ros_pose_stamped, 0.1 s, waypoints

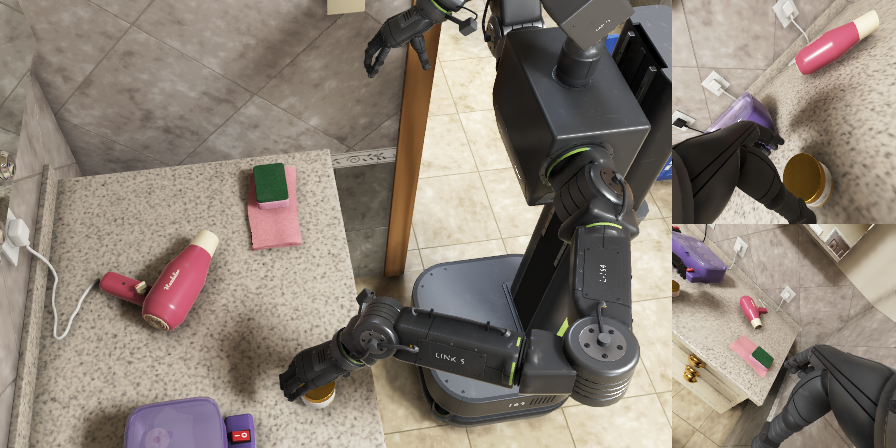R 337 -85 302, 0 0 -100, 100 0 0, 81, tips 13 -10 103, 18 89 104, 3 90 105, -11 90 102, -24 88 86. L 551 371 70, 0 0 -100, -100 0 0, 81, tips 13 9 104, 18 -87 105, 3 -89 105, -10 -87 102, -23 -84 88. Camera 582 814 1128, -8 -57 -82, -99 15 0
right_pose: {position: {x: 0.3365, y: -0.0852, z: 0.3022}, orientation: {x: -0.707, y: -0.707, z: 0.001, w: 0.000}}
right_gripper: {position: 0.0806}
right_thumb: {thumb_x: 0.0125, thumb_y: -0.0103, thumb_z: 0.1033}
right_index: {index_x: 0.0178, index_y: 0.0890, index_z: 0.1043}
right_middle: {middle_x: 0.0033, middle_y: 0.0896, middle_z: 0.1053}
right_ring: {ring_x: -0.0106, ring_y: 0.0899, ring_z: 0.1022}
right_little: {little_x: -0.0237, little_y: 0.0878, little_z: 0.0858}
left_pose: {position: {x: 0.5510, y: 0.3706, z: 0.0698}, orientation: {x: 0.707, y: -0.707, z: 0.001, w: 0.002}}
left_gripper: {position: 0.0806}
left_thumb: {thumb_x: 0.0128, thumb_y: 0.0092, thumb_z: 0.1036}
left_index: {index_x: 0.0176, index_y: -0.0870, index_z: 0.1049}
left_middle: {middle_x: 0.0035, middle_y: -0.0888, middle_z: 0.1054}
left_ring: {ring_x: -0.0104, ring_y: -0.0866, ring_z: 0.1019}
left_little: {little_x: -0.0227, little_y: -0.0836, little_z: 0.0880}

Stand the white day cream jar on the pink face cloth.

right_pose: {position: {x: 0.3366, y: -0.0850, z: 0.3022}, orientation: {x: -0.708, y: -0.707, z: 0.000, w: 0.000}}
left_pose: {position: {x: 0.5519, y: 0.3703, z: 0.0417}, orientation: {x: 0.707, y: -0.707, z: 0.002, w: 0.001}}
left_gripper: {position: 0.0788}
left_thumb: {thumb_x: 0.0128, thumb_y: 0.0032, thumb_z: 0.1056}
left_index: {index_x: 0.0176, index_y: -0.0867, index_z: 0.1054}
left_middle: {middle_x: 0.0035, middle_y: -0.0873, middle_z: 0.1054}
left_ring: {ring_x: -0.0105, ring_y: -0.0859, ring_z: 0.1018}
left_little: {little_x: -0.0231, little_y: -0.0847, little_z: 0.0874}
